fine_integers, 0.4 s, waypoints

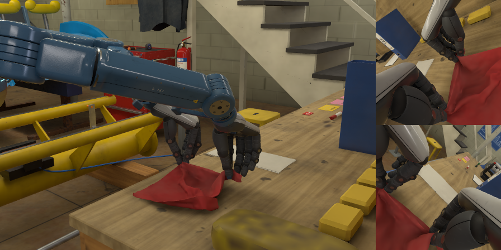R 910 -373 915, 6 0 -100, 55 83 4, 0, tips 20 57 178, 30 73 179, 6 72 179, -18 70 172, -39 73 155. L 790 -251 909, 6 0 -100, -100 4 -6, 0, tips 19 -54 178, 30 -72 178, 6 -71 179, -18 -70 173, -39 -73 155. Camera 682 -1381 1345, 10 96 -28, 99 -11 -1
90966,-37312,91489,8936,29528,303,0,1953,5662,17762,3007,7344,17888,598,7187,17902,-1779,6997,17250,-3906,7300,15506,79032,-25070,90941,-21428,22409,-683,0,1906,-5446,17807,2955,-7159,17844,556,-7115,17881,-1760,-7039,17281,-3906,-7264,15527

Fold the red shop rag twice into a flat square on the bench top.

93028,-34632,90179,8875,29500,274,0,2231,7232,17267,2863,6323,17491,598,6584,17601,-1780,6992,17251,-3899,7297,15507,80985,-22394,89705,-21416,22399,-709,52,2359,-8601,16639,2799,-5537,17241,629,-6295,17496,-1761,-7033,17282,-3864,-7322,15524
